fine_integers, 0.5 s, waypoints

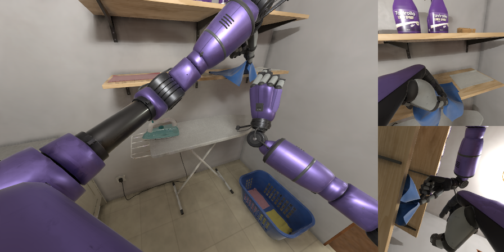R 980 -64 1318, 88 -27 39, -28 38 88, 43, tips 26 33 217, 26 130 219, 11 76 130, -17 71 116, -38 69 104. L 1078 67 1415, 53 -28 -80, -69 -69 -21, 0, tips 29 -71 219, 33 -94 221, 11 -79 109, -18 -75 98, -39 -73 89. Camera 144 37 1457, 78 36 -51, 41 -91 -1
98046,-6352,131792,8614,8479,8669,4343,2650,3347,21742,2647,13014,21927,1087,7606,13018,-1739,7055,11581,-3758,6857,10449,107750,6722,141456,26774,-12163,9764,0,2863,-7063,21885,3321,-9385,22111,1097,-7882,10945,-1776,-7513,9785,-3870,-7326,8900

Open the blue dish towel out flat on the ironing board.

99280,-4256,128736,12171,8339,13893,4323,2569,3390,21715,2582,13006,21898,1080,7608,13030,-1747,7056,11585,-3672,6862,10388,107764,6712,141457,26771,-12167,9765,0,2926,-10406,20588,3418,-6095,20696,1100,-7821,10956,-1809,-7576,9727,-3765,-7371,8909
